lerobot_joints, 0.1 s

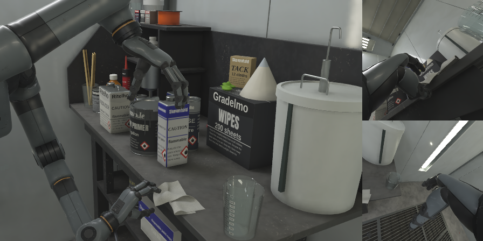R joints 95 37 -51 78 -117 96 -126, 595 37 401, 0 0 -100, 100 0 0, 96, tips 17 -13 122, 29 106 123, 6 107 125, -18 107 121. L joints 7 15 -43 61 -90 -103 120, 505 270 5, 52 82 -24, -13 -20 -97, 53, tips 17 -12 124, 27 -82 125, 6 -82 125, -13 -40 67. Torso joints 826. Camera 857 -715 598, -25 92 -30, 96 27 3
{"right_j1.pos": 95.4, "right_j2.pos": 37.0, "right_j3.pos": -51.4, "right_j4.pos": 77.6, "right_j5.pos": -116.7, "right_j6.pos": 95.8, "right_j7.pos": -125.7, "right_grip.pos": 100, "right_thumb_x.pos": 16.8, "right_thumb_y.pos": -12.7, "right_thumb_z.pos": 121.9, "right_index_x.pos": 29.1, "right_index_y.pos": 106.0, "right_index_z.pos": 123.5, "right_middle_x.pos": 5.6, "right_middle_y.pos": 107.0, "right_middle_z.pos": 124.6, "right_ring_x.pos": -18.0, "right_ring_y.pos": 106.8, "right_ring_z.pos": 121.1, "left_j1.pos": 7.2, "left_j2.pos": 15.4, "left_j3.pos": -42.9, "left_j4.pos": 61.4, "left_j5.pos": -89.7, "left_j6.pos": -103.2, "left_j7.pos": 119.9, "left_grip.pos": 55, "left_thumb_x.pos": 16.6, "left_thumb_y.pos": -11.9, "left_thumb_z.pos": 123.7, "left_index_x.pos": 26.7, "left_index_y.pos": -81.5, "left_index_z.pos": 124.5, "left_middle_x.pos": 5.6, "left_middle_y.pos": -81.8, "left_middle_z.pos": 124.6, "left_ring_x.pos": -13.1, "left_ring_y.pos": -40.5, "left_ring_z.pos": 67.0, "t1.pos": 826.3}

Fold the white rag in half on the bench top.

{"right_j1.pos": 95.4, "right_j2.pos": 37.1, "right_j3.pos": -51.4, "right_j4.pos": 77.7, "right_j5.pos": -116.7, "right_j6.pos": 95.9, "right_j7.pos": -125.7, "right_grip.pos": 100, "right_thumb_x.pos": 16.8, "right_thumb_y.pos": -12.7, "right_thumb_z.pos": 121.9, "right_index_x.pos": 29.1, "right_index_y.pos": 105.9, "right_index_z.pos": 123.5, "right_middle_x.pos": 5.6, "right_middle_y.pos": 107.0, "right_middle_z.pos": 124.6, "right_ring_x.pos": -18.0, "right_ring_y.pos": 106.8, "right_ring_z.pos": 121.1, "left_j1.pos": 8.0, "left_j2.pos": 16.4, "left_j3.pos": -41.9, "left_j4.pos": 60.5, "left_j5.pos": -88.5, "left_j6.pos": -101.6, "left_j7.pos": 120.9, "left_grip.pos": 56, "left_thumb_x.pos": 16.8, "left_thumb_y.pos": -12.6, "left_thumb_z.pos": 123.7, "left_index_x.pos": 26.8, "left_index_y.pos": -80.9, "left_index_z.pos": 124.5, "left_middle_x.pos": 5.6, "left_middle_y.pos": -82.0, "left_middle_z.pos": 124.6, "left_ring_x.pos": -13.1, "left_ring_y.pos": -40.0, "left_ring_z.pos": 67.0, "t1.pos": 826.3}
